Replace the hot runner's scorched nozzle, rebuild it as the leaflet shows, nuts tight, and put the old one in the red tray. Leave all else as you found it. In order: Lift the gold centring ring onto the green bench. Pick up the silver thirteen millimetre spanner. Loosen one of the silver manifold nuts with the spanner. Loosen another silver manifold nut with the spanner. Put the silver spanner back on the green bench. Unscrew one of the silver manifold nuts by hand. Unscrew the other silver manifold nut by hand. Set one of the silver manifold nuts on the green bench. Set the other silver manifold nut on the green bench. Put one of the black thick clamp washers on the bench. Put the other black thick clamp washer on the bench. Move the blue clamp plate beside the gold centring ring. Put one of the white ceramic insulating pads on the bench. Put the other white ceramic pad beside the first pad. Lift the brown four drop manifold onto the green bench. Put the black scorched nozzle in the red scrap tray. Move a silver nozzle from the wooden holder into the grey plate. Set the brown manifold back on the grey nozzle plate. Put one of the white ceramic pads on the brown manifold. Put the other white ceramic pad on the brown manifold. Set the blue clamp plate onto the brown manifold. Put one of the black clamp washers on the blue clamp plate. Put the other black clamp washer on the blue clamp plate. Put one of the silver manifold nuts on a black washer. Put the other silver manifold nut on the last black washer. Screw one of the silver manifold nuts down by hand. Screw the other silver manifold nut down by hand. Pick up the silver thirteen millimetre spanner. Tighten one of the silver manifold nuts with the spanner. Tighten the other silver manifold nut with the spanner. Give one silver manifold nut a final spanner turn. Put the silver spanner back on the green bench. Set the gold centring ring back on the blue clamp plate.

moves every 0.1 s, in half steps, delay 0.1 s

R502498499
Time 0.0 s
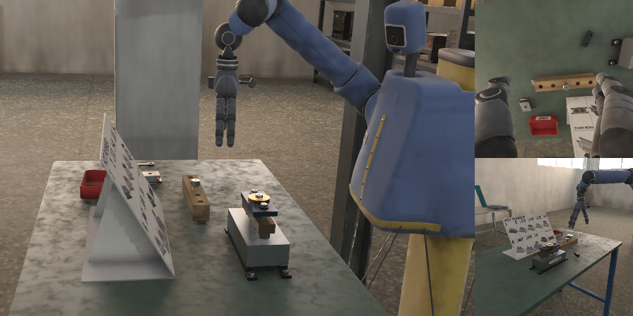C517 R500601651500600500504500400152t500408677i515590678m485590678e530512756

R502496499
R502490499e498494497
R503480498e498484497
R503470498e498474497
R504464499e496468498
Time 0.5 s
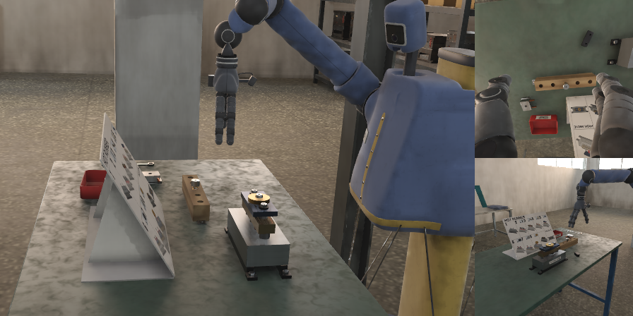C517 R500598651501600500504500400152t500408677i515590678m485590678e531510756

R503454500e499460498
R502446499e500456497
R502442499e502456496
R503450498e499458496
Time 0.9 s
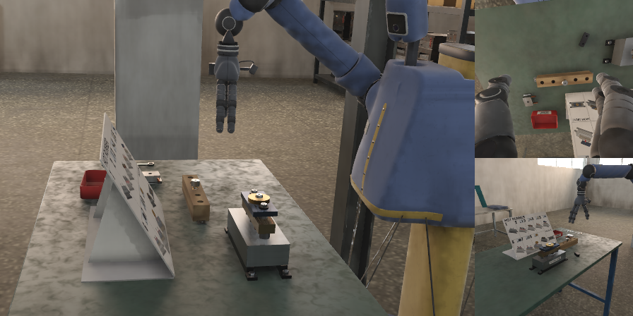C517 R500589651501600500504500400152t500408677i515590678m485590678e531501756

R503454498e499460496
R502458499e498462497
R502456499e498462497
R502458499e496462498
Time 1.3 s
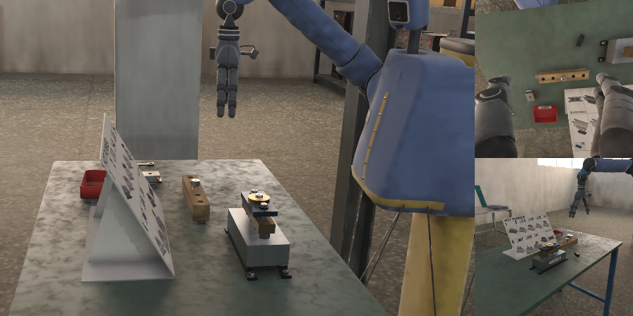C517 R500580651501600500504500400152t500408677i515590678m485590678e531492756

R503456498e498460497
R503458498e496462498
R503454498e498460497
R502456499e496460498
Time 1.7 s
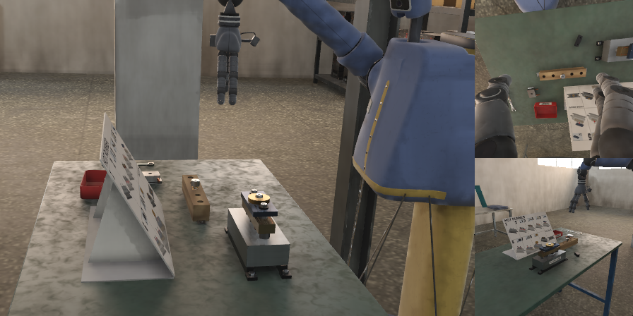C517 R500571651501600500504500400152t500408677i515590678m485590678e531483756

R503452500e499458498
R503454500e499460498
R503456498e498462497
R503456498e498462497
